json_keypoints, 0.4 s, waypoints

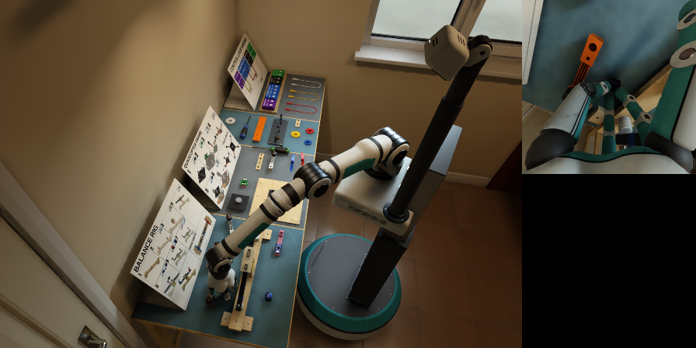R 389 642 40, 0 0 -100, -100 -2 0, 15, tips 0 -9 147, 111 -36 130, 10 15 150, -12 16 147, -19 -6 146. Base. Camera -18 1058 1378, 33 -56 -76, -86 -52 1
{"arm": {"points": [389.2, 642.2, 159.6, 406.8, 642.5, 39.6, 371.4, 641.8, 39.7], "thumb": [0.0, -8.6, 146.8], "index": [110.6, -36.3, 129.8], "middle": [10.5, 15.4, 149.6], "ring": [-11.6, 16.2, 147.0], "little": [-19.2, -6.3, 146.3]}, "base": [0.0, 0.0, 0.000]}

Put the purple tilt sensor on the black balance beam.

{"arm": {"points": [389.6, 643.8, 168.4, 399.7, 643.9, 48.4, 379.2, 643.5, 48.4], "thumb": [0.0, -5.0, 145.1], "index": [111.5, -36.7, 128.9], "middle": [9.0, 11.8, 147.6], "ring": [-11.5, 16.1, 147.0], "little": [-19.1, -6.4, 146.4]}}
